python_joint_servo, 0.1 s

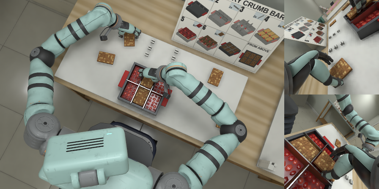R joints 74 44 -59 107 109 -73 3, 429 2 78, 1 0 -100, -1 100 0, 45, tips 13 11 104, 18 68 105, 4 68 105. L joints 62 49 -44 79 111 -77 -12, 583 170 42, 0 0 -100, -41 91 0, 57, tips 13 -4 104, 18 -74 105, 4 -74 105. Torso joints 242. Base. Camera 181 -77 1112, 16 7 -98, 41 -91 0
right.servo_j([1.285, 0.760, -1.037, 1.866, 1.905, -1.271, 0.049])
right.gripper.move(0.045)
right.move_thumb(0.013, 0.011, 0.104)
right.move_index(0.018, 0.068, 0.105)
right.move_middle(0.004, 0.068, 0.105)
left.servo_j([1.083, 0.854, -0.761, 1.378, 1.937, -1.351, -0.212])
left.gripper.move(0.057)
left.move_thumb(0.013, -0.004, 0.104)
left.move_index(0.018, -0.074, 0.105)
left.move_middle(0.004, -0.074, 0.105)
torso.move(0.242)
base.move(0.000, 0.000, 0.000)

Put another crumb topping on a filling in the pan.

right.servo_j([1.270, 0.756, -1.039, 1.868, 1.882, -1.261, 0.041])
right.gripper.move(0.030)
right.move_thumb(0.014, 0.025, 0.102)
right.move_index(0.018, 0.059, 0.104)
right.move_middle(0.004, 0.063, 0.104)
left.servo_j([1.062, 0.843, -0.763, 1.372, 1.911, -1.326, -0.223])
